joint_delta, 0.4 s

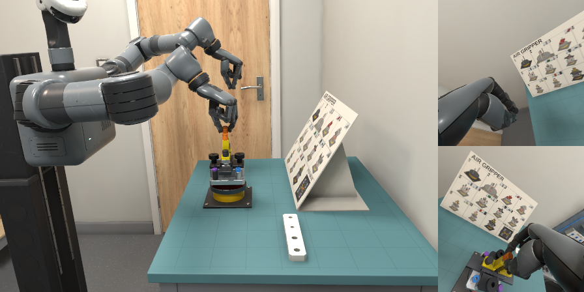R joints 85 48 -69 127 60 -100 103, 501 4 218, 1 0 -100, 98 -18 1, 0, tips 17 35 123, 25 59 124, 6 45 64, -14 43 57. L joints 89 104 -69 134 80 -80 73, 514 294 304, 0 0 -100, -94 -34 0, 0, tips 14 -39 123, 24 -48 124, 6 -44 69, -13 -41 61. Torso joints 632. Base. Camera 584 -1019 467, -10 95 -28, 99 8 -6

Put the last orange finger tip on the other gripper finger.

R497498496500496502501499t505519493i498481492m500500500r500500500 Lt501498499i500497500m500500501r500500501 B500500500
